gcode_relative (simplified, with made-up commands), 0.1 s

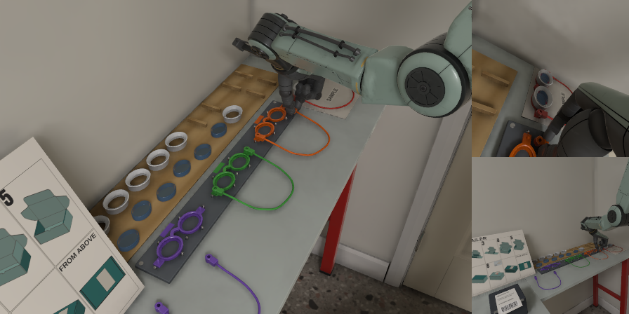R 530 -290 778, 0 0 -100, -30 -95 0, 0, tips 19 43 148, 22 69 150, 8 52 81, -13 49 72. Base. Camera 218 587 1428, 36 -66 -66, -88 -47 0

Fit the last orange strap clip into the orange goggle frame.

G91 G1 X0.6 Y-0.2 Z3.6 A0.0 B0.0 C0.5 S0.0
M100 (middle) 0.0 -0.1 -1.2
